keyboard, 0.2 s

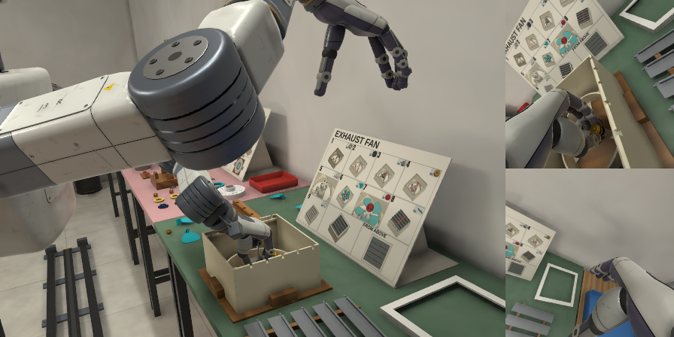R 154 86 677, 0 100 0, 98 0 17, 96, tips 15 -12 123, 21 106 124, 4 106 125, -13 107 122, -28 104 102. L -31 481 852, -1 99 14, -85 7 -52, 11, tips 15 -33 125, 24 -60 126, 6 -59 125, -10 -40 66, -21 -39 59. Base. Camera 1346, -2 29 96, 100 8 0

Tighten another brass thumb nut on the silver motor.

L> w1 k2 e12 x11 thumb 0 -2 -1 index 0 1 -1 middle 0 1 -1 ring 0 0 -1 little 1 0 -2
